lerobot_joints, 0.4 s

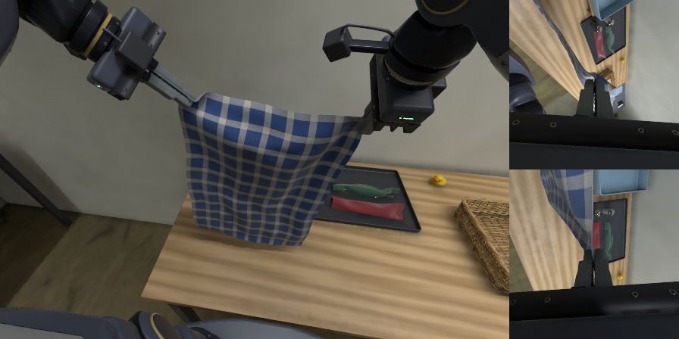R joints -44 4 0 74 -32 96 -55, 389 -127 513, 42 -1 -91, 91 0 42, 2. L joints 52 -7 54 71 22 94 66, 386 177 541, 30 -58 -76, 79 -30 54, 2. Torso joints 569. Base. Head 8 45. Camera 52 12 725, 70 10 -71, 14 -99 0
{"right_j1.pos": -44.0, "right_j2.pos": 3.7, "right_j3.pos": 0.4, "right_j4.pos": 74.3, "right_j5.pos": -31.8, "right_j6.pos": 95.8, "right_j7.pos": -54.9, "right_grip.pos": 2, "left_j1.pos": 51.9, "left_j2.pos": -7.4, "left_j3.pos": 53.6, "left_j4.pos": 70.9, "left_j5.pos": 21.9, "left_j6.pos": 94.1, "left_j7.pos": 66.0, "left_grip.pos": 2, "t1.pos": 569.0, "forward.pos": 0.0, "left.pos": 0.0, "turn_left.pos": 0.0, "pan.pos": 8.1, "tilt.pos": 45.0}

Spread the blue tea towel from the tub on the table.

{"right_j1.pos": -44.0, "right_j2.pos": 3.6, "right_j3.pos": 0.4, "right_j4.pos": 74.4, "right_j5.pos": -31.8, "right_j6.pos": 95.8, "right_j7.pos": -54.9, "right_grip.pos": 0, "left_j1.pos": 51.9, "left_j2.pos": -7.5, "left_j3.pos": 53.6, "left_j4.pos": 70.9, "left_j5.pos": 22.0, "left_j6.pos": 94.1, "left_j7.pos": 66.0, "left_grip.pos": 0, "t1.pos": 569.0, "forward.pos": 0.1, "left.pos": 0.1, "turn_left.pos": 0.0, "pan.pos": 8.0, "tilt.pos": 45.1}
